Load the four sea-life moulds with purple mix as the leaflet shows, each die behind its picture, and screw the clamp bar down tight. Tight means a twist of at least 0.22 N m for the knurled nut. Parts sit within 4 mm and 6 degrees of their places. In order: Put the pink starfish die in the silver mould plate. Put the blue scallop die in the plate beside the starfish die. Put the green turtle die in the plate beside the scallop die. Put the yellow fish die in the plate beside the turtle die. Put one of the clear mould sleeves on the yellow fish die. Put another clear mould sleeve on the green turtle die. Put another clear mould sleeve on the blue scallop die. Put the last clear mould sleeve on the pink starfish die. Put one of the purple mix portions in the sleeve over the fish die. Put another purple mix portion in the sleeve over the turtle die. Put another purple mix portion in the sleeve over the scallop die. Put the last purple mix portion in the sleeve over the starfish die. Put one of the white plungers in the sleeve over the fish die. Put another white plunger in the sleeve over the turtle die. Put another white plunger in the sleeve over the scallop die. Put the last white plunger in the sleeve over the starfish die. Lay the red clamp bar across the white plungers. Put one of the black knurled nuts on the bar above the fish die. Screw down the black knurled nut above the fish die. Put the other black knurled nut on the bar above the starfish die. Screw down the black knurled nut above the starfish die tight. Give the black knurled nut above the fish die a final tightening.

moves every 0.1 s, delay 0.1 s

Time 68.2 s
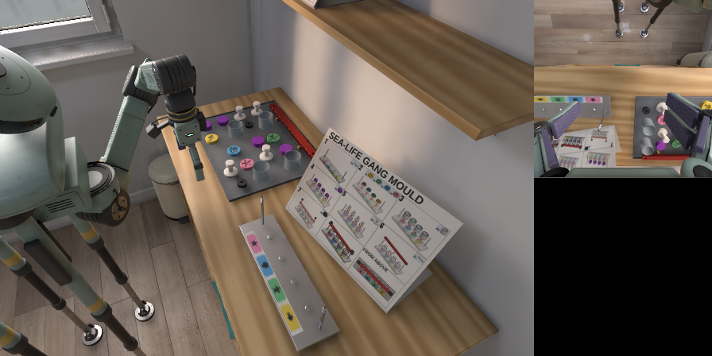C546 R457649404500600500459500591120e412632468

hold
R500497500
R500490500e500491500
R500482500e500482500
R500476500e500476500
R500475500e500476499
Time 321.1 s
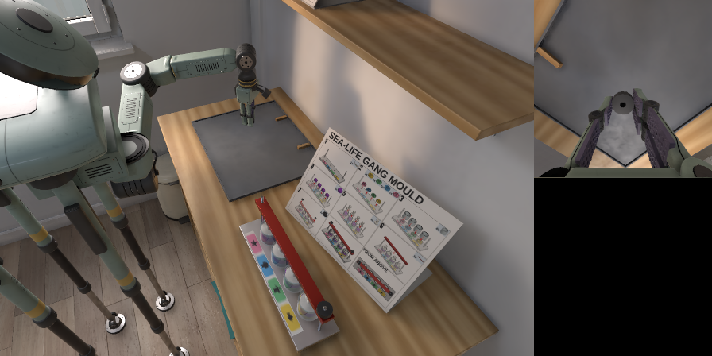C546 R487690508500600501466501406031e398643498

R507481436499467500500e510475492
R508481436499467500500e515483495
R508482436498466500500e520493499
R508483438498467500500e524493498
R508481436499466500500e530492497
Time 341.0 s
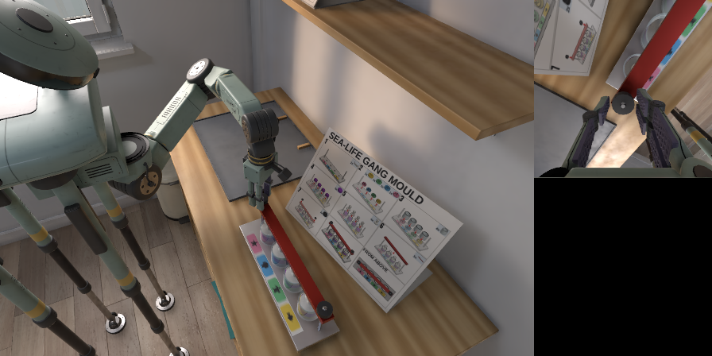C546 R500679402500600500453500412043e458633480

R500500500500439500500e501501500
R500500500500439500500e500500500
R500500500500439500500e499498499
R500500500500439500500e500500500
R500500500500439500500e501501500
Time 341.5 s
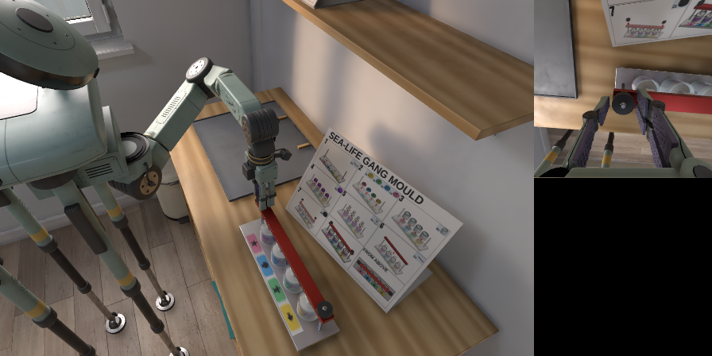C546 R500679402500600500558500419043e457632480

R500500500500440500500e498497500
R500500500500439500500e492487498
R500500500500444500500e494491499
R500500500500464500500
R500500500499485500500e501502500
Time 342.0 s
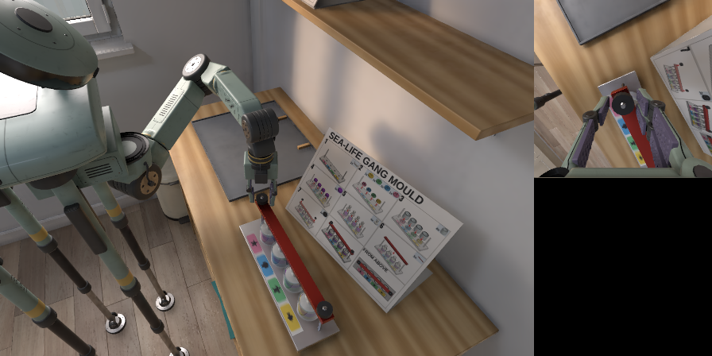C546 R500679402500600500600500508043e456629480

R500500500
hold
R500500500500505500486
R500500500501525500500
R500500500500546500500
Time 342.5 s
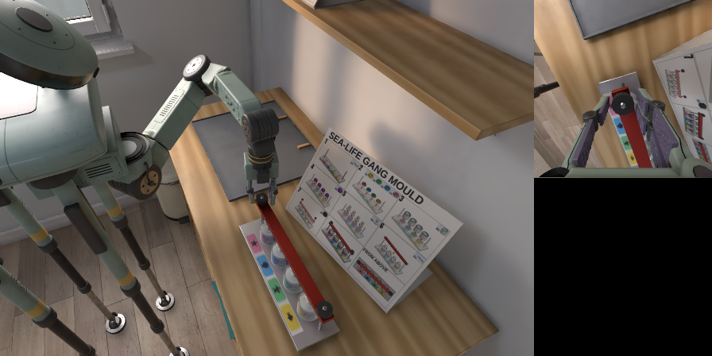C546 R500679402500600500600500508041e456630480

R500500500500558500500e519532502
R500501500500561500500e514523500
R500501500501561500500e508511499
R500501500501562500500e502501499
R500501500500560500500e501502500
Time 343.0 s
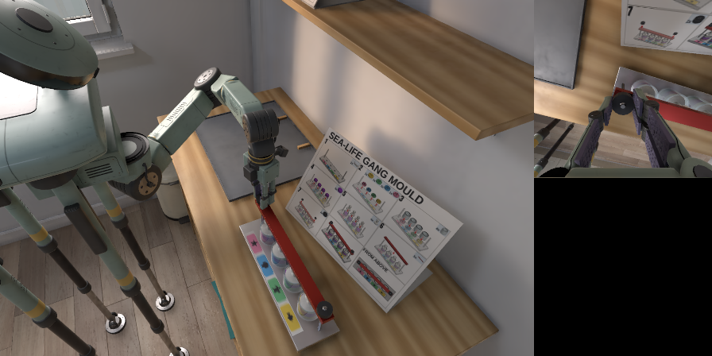C546 R500679402500600501557500418031e462640481

R499501500500560500500e501503500
R500501500500561500500e499500501
R500500500500561500500e498497500
R500500500500561500500e499499500
R500500500500562500500e499500501
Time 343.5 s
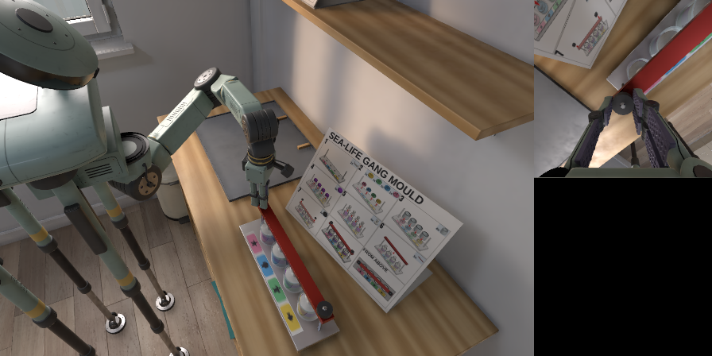C546 R500679402500600500454500411031e462640481

R500500501500561500500e501502500
R500500501500562500500e502504500
R500500501501561500500e500500500
R500500500501561500500e498496500
R500501501500561500500e499499500
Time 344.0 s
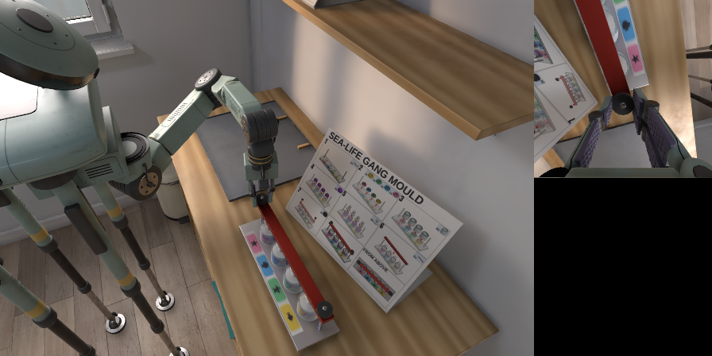C546 R500679402500600500400500501031e463641481

R500501501500561500500e499500501
R500501501500561500500e500501500
R500501500500561500500e501502500
R500501500500561500500e500500500
R500500500500560500500e499497500
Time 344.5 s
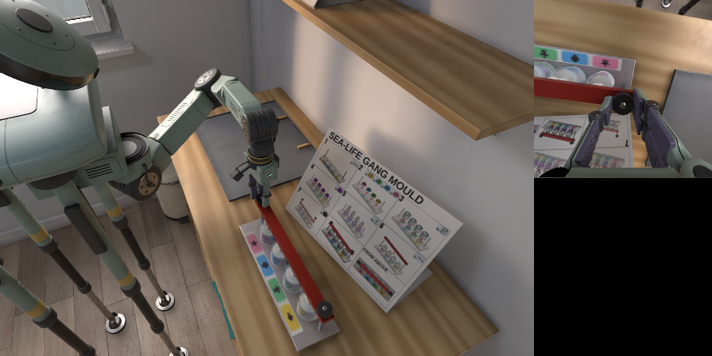C546 R500679402500600499456501590031e462641481

R500500500500561500500e500500500
R500500500500562499500e500500500
R500500500500562499500e506510499
R500500500500557500500
R500500500500537500500
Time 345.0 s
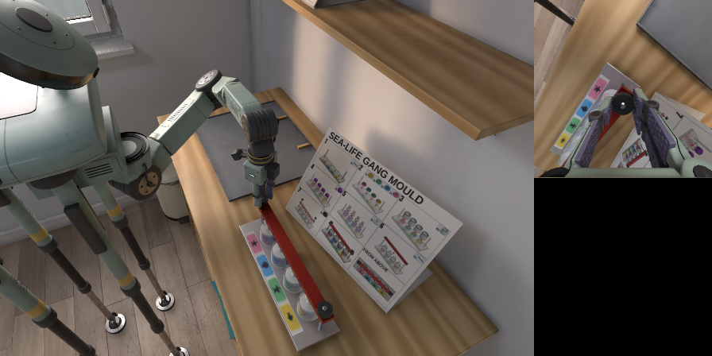C546 R500679402500600499560500580031e463642481

hold
R500500500500502500500
hold
hold
R500500500500476500512
R500500500500452500500e486476502
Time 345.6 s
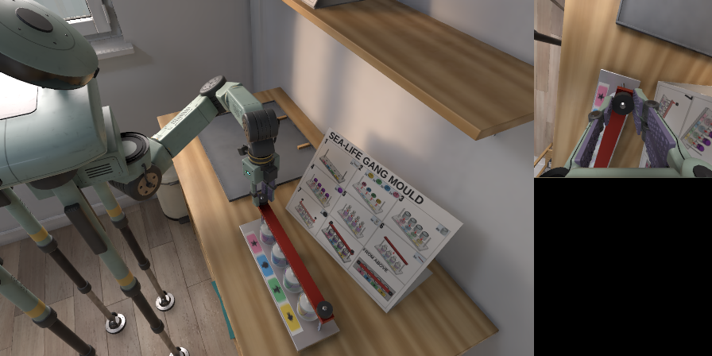C546 R500679402500600500576501565031e466647481

R500500500500442500500
R500500500500440500500e481468499
R500500500500440500500e485475498
R500500500500441500500e491486499
R500500500499440500500e498498501
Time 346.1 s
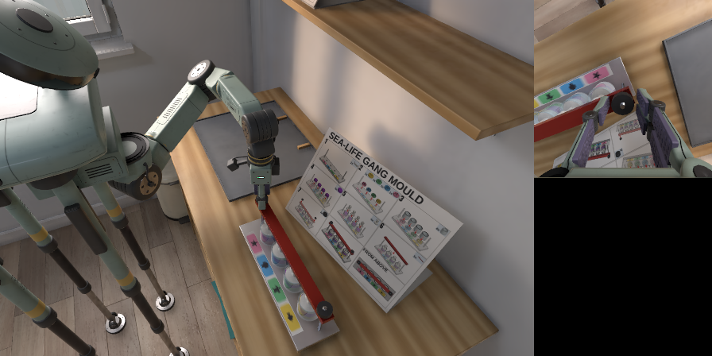C546 R500679402500600500489500599043e458633480

R501500500499440500500e501503501
R501500500500440500500e500500500
R500500500500441500500e500499499
R500500500500440500500e501502501
R500500500500441500500e501501500
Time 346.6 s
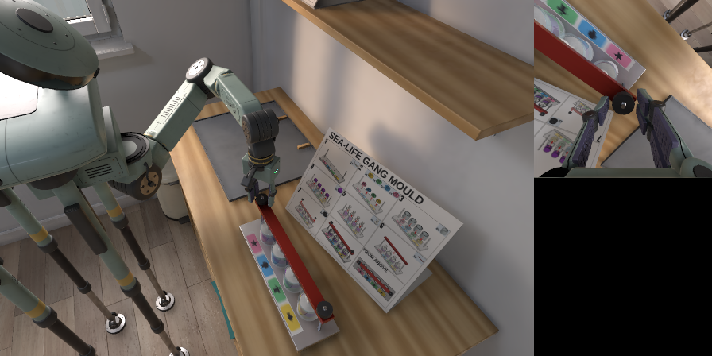C546 R500679402500600500407500537043e457632480

R500500500500441500500e500499499
R500500500500441500500e501501500
R500500500500440500500e501501500
R500500500500440500500e499498500
R500500500500441500500e500500500
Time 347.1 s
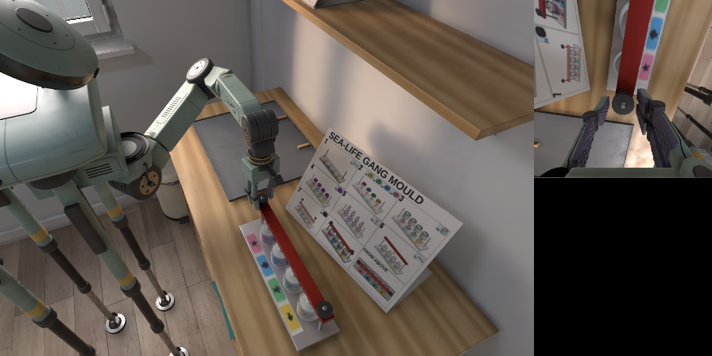C546 R500679402500600500423500436043e458632480

R500500500500441500500e502503500
R500500500500440500500e500500500
R500500500500440500500e500499500
R499500500500440500500e499498500
R500500500500441500500e498496499
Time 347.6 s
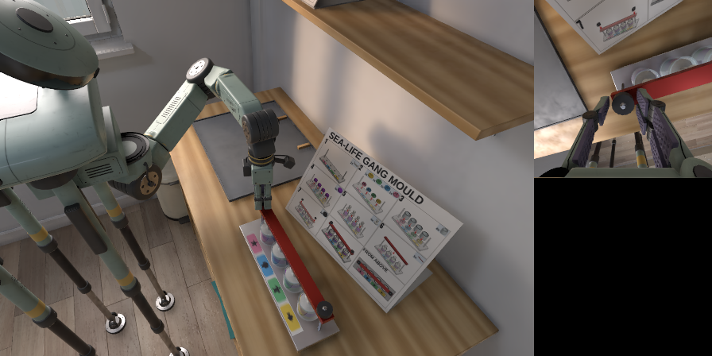C546 R500679402500600500520500402043e458632480

R500500500500440500500e499499500
R500500500500441500500e501502500
R500500500500441500500e497497500
R500500500500444500480
R500499500500463500500
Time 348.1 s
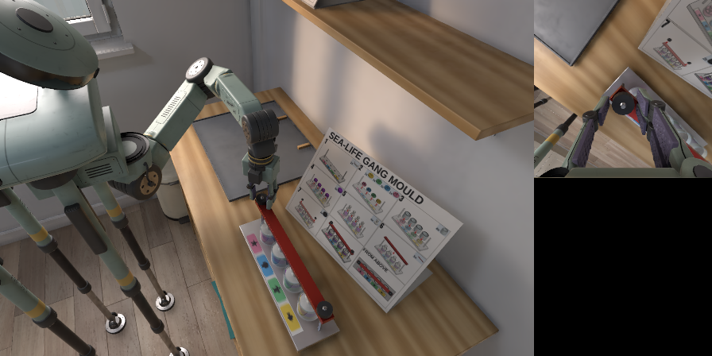C546 R500680402500600500595500470043e457631480

R500499500500485500500
hold
R500501500
hold
hold
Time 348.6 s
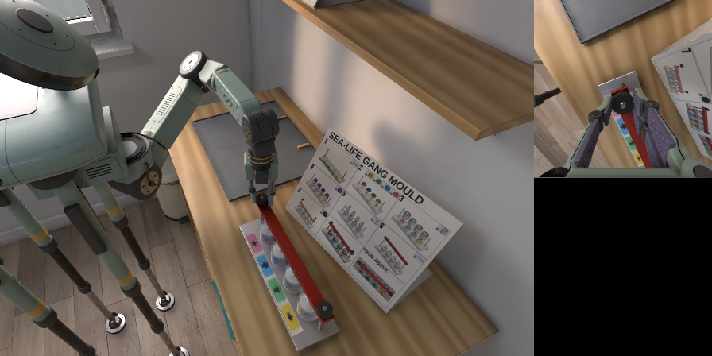C546 R500679402500600500600500503031e454626479

R500501500500522500500e509515504
R500501500500544500490
R500501500500555500500
R500501500500555500500e518531503
R500501500500555500500e515526501
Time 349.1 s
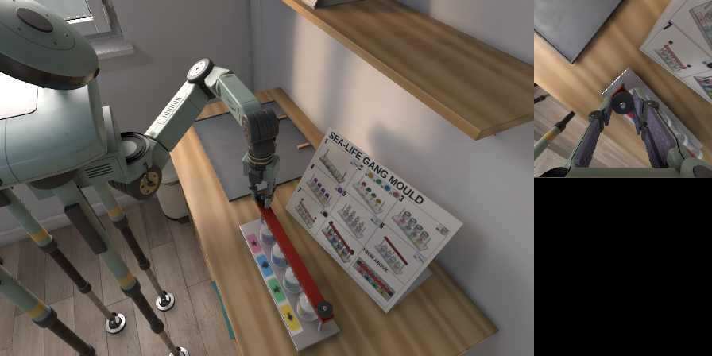C546 R500679402500600500589500455031e459634480

R500501500500556500500e508514500
R500501500500556500500e501502500
R500501500500557500500e501502500
R500501500500555500500e499499500
R500501500500555500500e500501500
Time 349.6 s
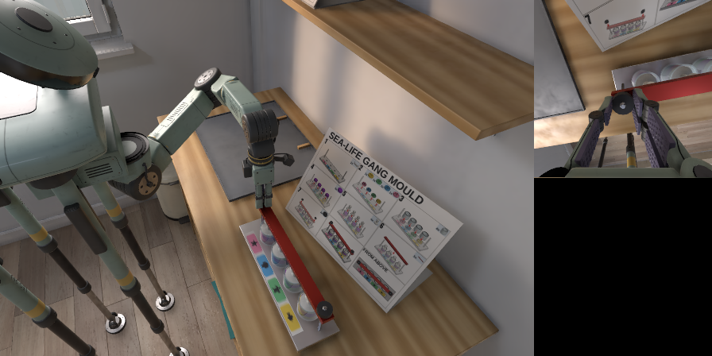C546 R500679402500600500511500401031e463641481

R500501500500556500500e500501500
R500501500500555500500e500500500
R500501500500556500500e501502500
R500501500500555500500e499499500
R500501500500555500500e500501500
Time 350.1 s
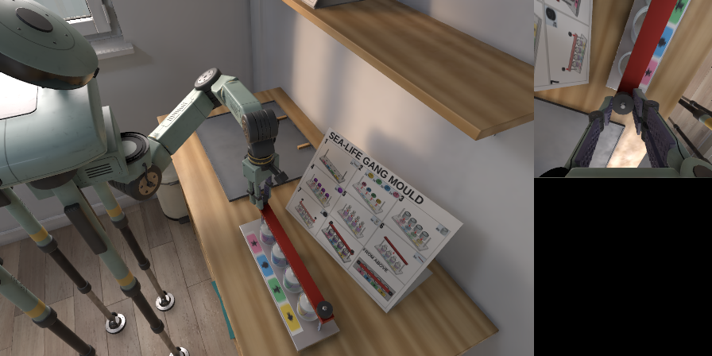C546 R500679402500600500422500437031e463641481

R500501500500556500500e500500500
R500501500500556500500e500500500
R500501500500554499500e501502500
R500501500500554499500e499500501
R500501500500556499500e500501500
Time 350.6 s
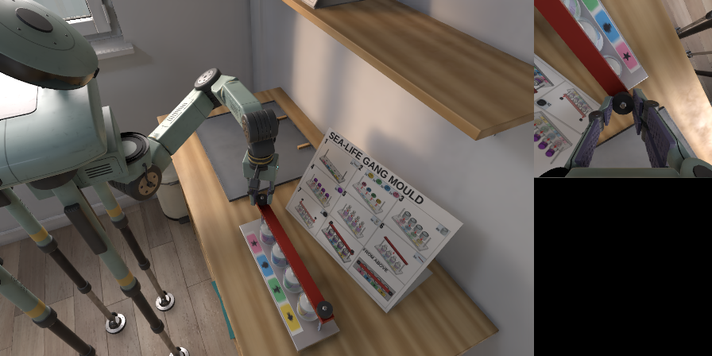C546 R500679402500600500405500530031e463641481

R500501500500556499500e499500500
R500501500500555499500e499501501
R500501500500555499500e498499501
R500501500500554499500e498498501
R500501500500555500500e498497501
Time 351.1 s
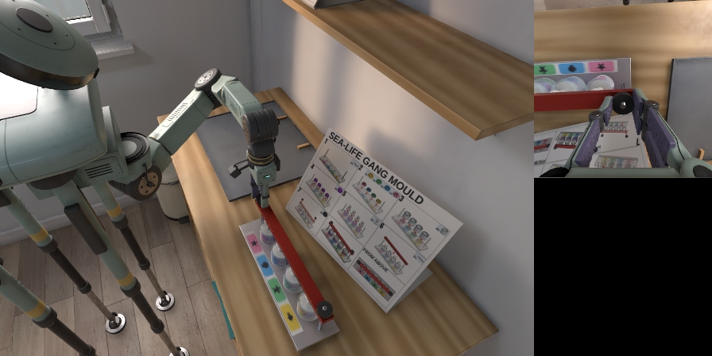C546 R500679402500600500474500597031e462641481

R500501500500554500500e501503501
R500501500500556500500e506513501
R500501500500552500500e503506500
R500501500500533500500
R500501500500513500500e498498501
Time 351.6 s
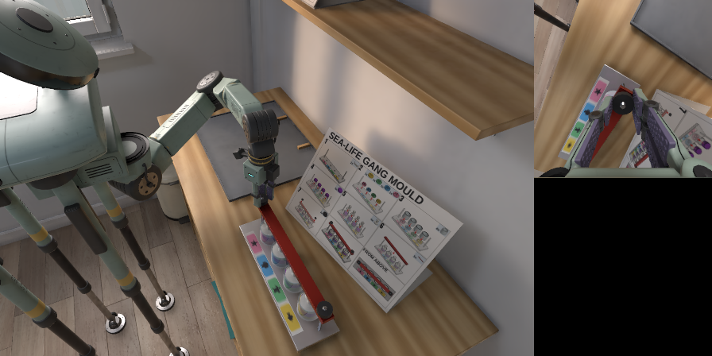C546 R500679402500600500565500576031e463643481

hold
hold
R500501500500500500515
R500501500500500500512
hold
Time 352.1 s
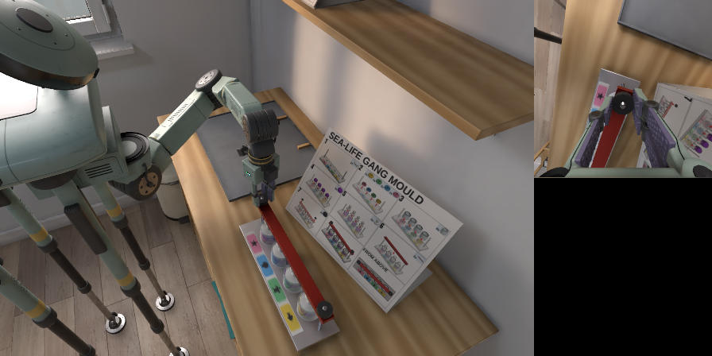C546 R500680402500600500574500568031e463642481

hold
R500499500500496500500
R500499500500476500500
R500500500500455500500
R500500500499443500500e481470499
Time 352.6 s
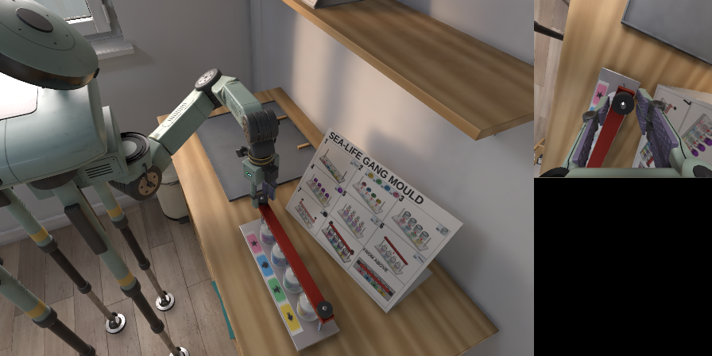C546 R500680402500600500564500577043e462640481

R500500500499441500500e488481499
R500500500500442500500e496495500
R500500500500441500500e499499500
R500500500500440500500e500500500
R500500500500441500500e501502501
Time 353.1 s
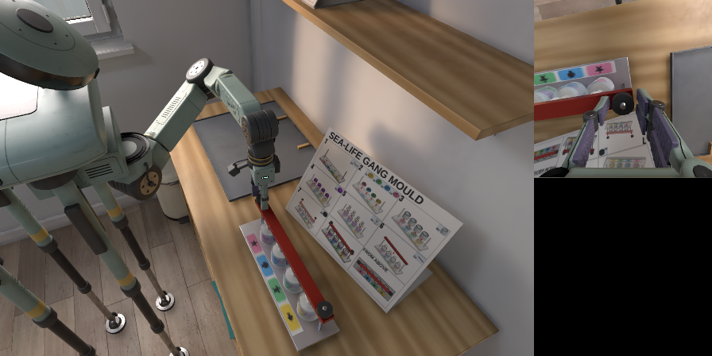C546 R500680402500600500465500593043e457632480

R500500500500441500500e500500500
R501500500500441500500e500499500
R500500500500441500500e501501500
R500500500500442500500e500501501
R500500500500440500500e499499500
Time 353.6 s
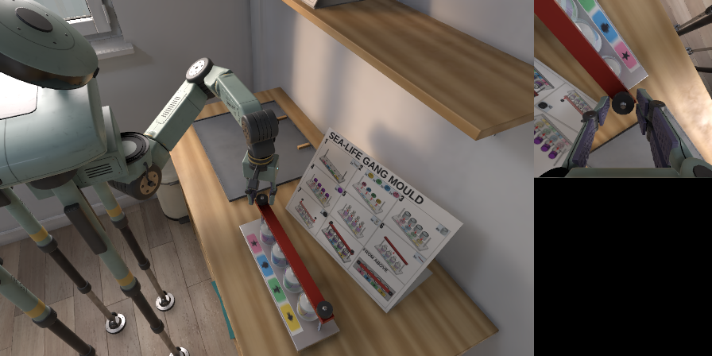C546 R500680402500600500401500514043e458632480

R500500500500441500500e501502500
R500500500500441500500e501502500
R500500500500441500500e500499500
R500500500500441500500e501500500
R500500500500440500500e502502500
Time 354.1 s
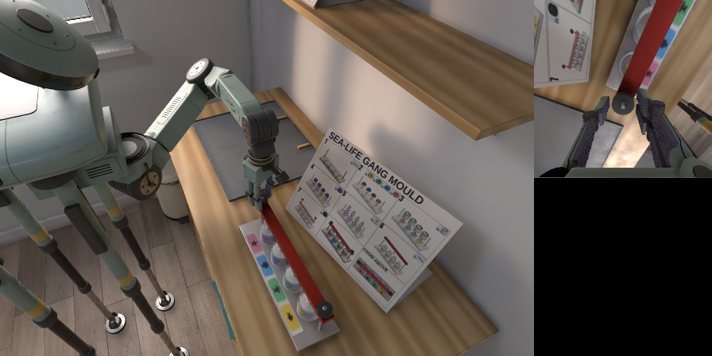C546 R500680402500600500440500420043e458632480

R500500500500442500500e498497499
R500500500500441500500e498497499
R500500500500440500500e499499500
R500500500500441500500e499498500
R500500500500441500500e500500500
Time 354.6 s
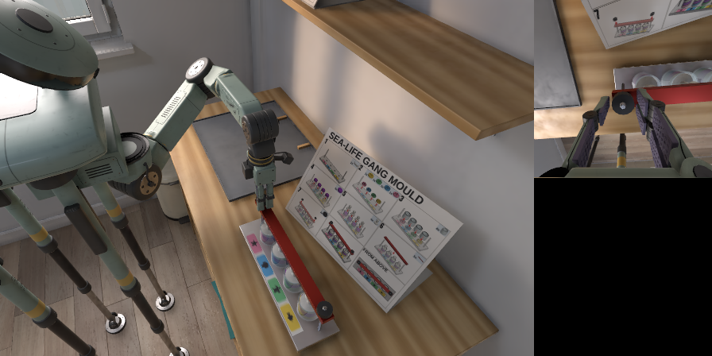C546 R500680402500600500542500409043e457632480

R500500500500441500500e501503501
R500500500500440500500e498498500
R500500500500445500480
R500500500500463500500
R500500500500485500500
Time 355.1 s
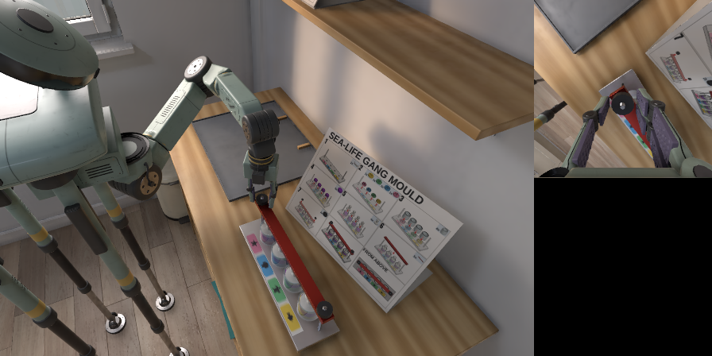C546 R500680402500600500600500492043e456629480

R500500500500497500500
hold
hold
hold
hold
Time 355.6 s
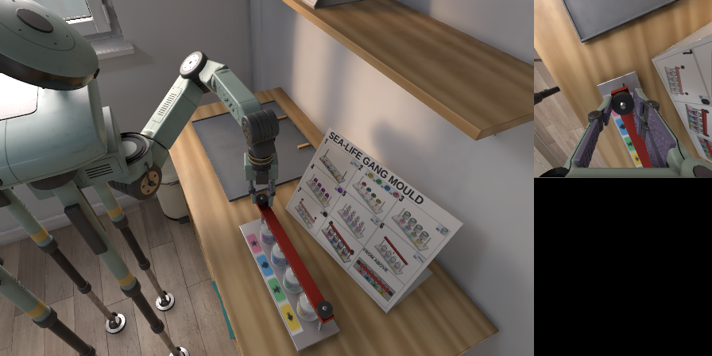C546 R500680402500600500600500506032e454627479

R500500500500522500500e509515504
R500500500500544500500
R500500500500554501500
R500500500500553501500
R500500500500500500500
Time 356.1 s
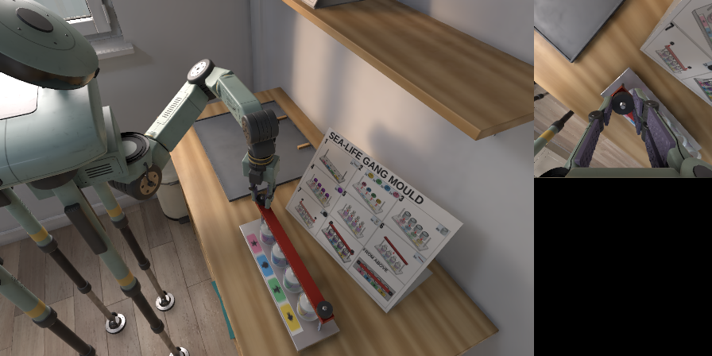C546 R500680402500600500590500457031e459635480

hold
hold
hold
hold
R500500500500500500500
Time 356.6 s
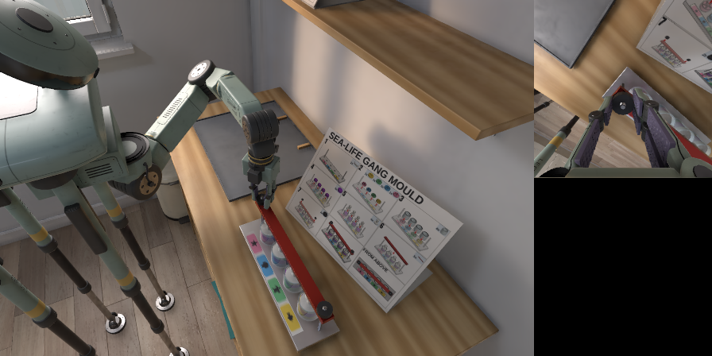C546 R500680402500600500590500456031e459634480

R500500500500506500500e504506500
R500500500500513500500
R500500500500518500500
R500500500500519500500
R500500500500515500500
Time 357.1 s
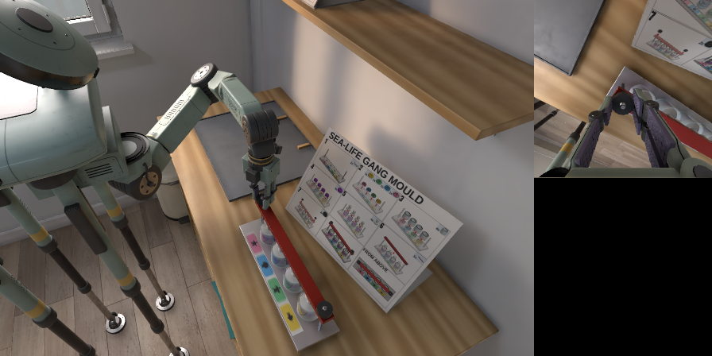C546 R500680402500600500581500442031e460637481

R500500500500511500500
R499500500500508500500
R499500500500508500500
R499500500500508500500
R500500500500508500500
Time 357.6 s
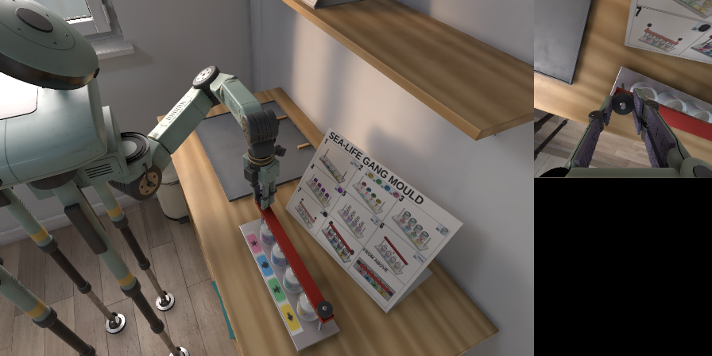C546 R500680402500600500571500430031e461639481

R500500500500508500500
R499500500500508500500
R499500500500509500500
R499500499500509500500
R500500500500497500500
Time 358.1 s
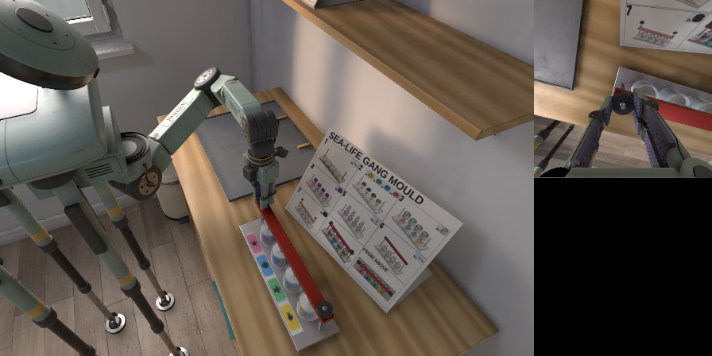C546 R500680402500600500563500423031e462640481

hold
hold
hold
hold
R500500500500499500514
R500498500500499500512
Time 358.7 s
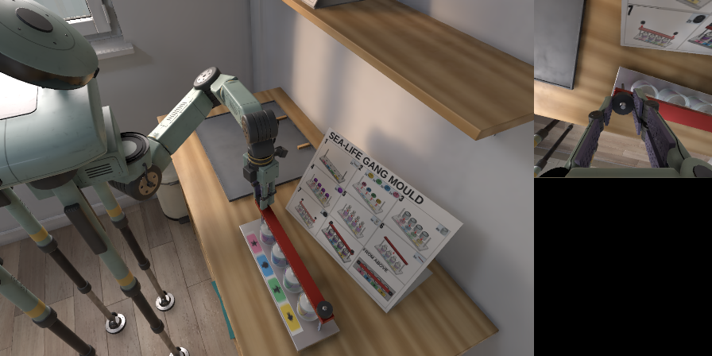C546 R500680402500600500565500424031e462640481

R500490500
R501478499
R502463495500499500500
R504454490500498501500e506476483
R510459478500496500500e513475474
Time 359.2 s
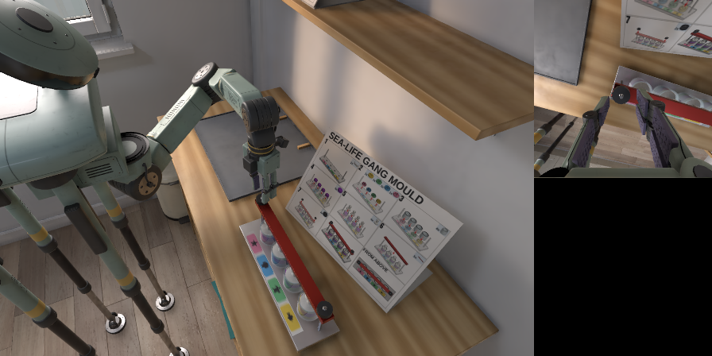C546 R501668401500600500567500425043e462635479

R516471464500494500500e520475465
R520485453500492500500e525478458
R523495448500491500504e528485455
R524502447500490500500e535500453
R524504447500490499503e533504452
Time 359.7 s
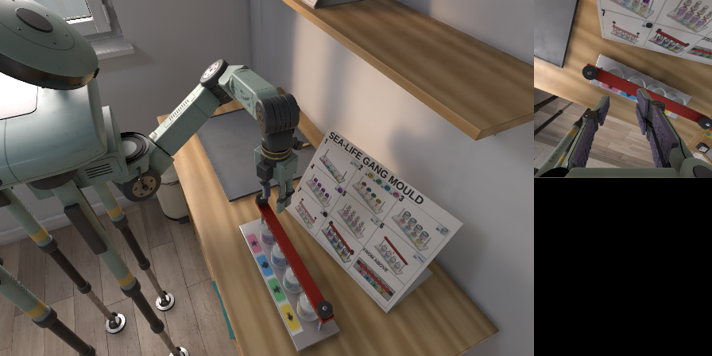C546 R510657379499600500576501434044e472624460

R524505446499490499500e526501451
R523504447499491499500e520497450
R524504446500491499500e517498447
R524504446500490499500e515501445
R524506446499490499504
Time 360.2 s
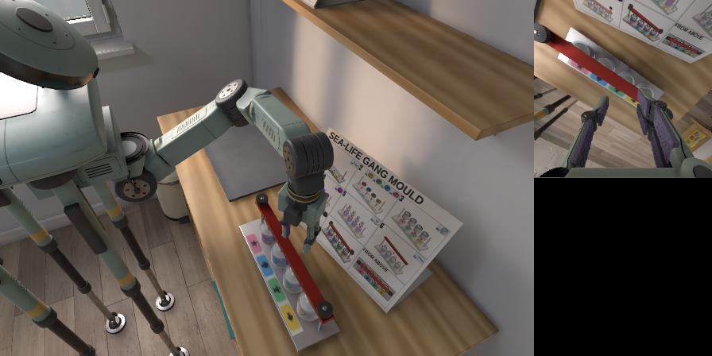C546 R522659352499600501586501448046e486624433

R524510448499491499500
R522518452500492499500
R519526457500492499500
R514528469499494499497
R510525480499496499500
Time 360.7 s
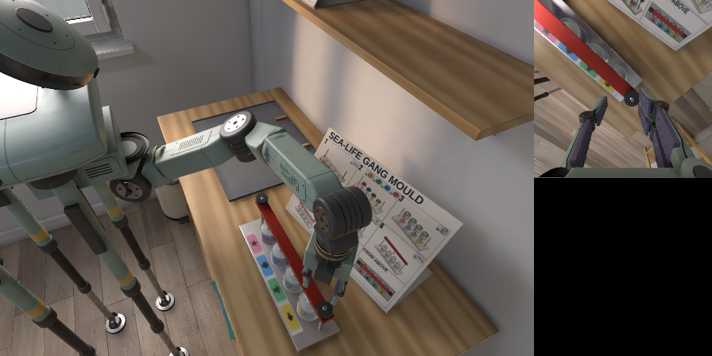C546 R533667327499600501593501462050e491628405

R506516491
R502508496
hold
R500501500500500499500
hold
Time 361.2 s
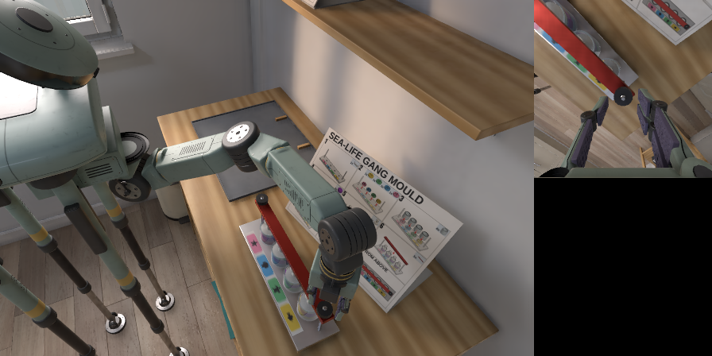C546 R535673323499600500593500464047e492632400

hold
R500507500
R500514500
R500518500
R500517500500500500476
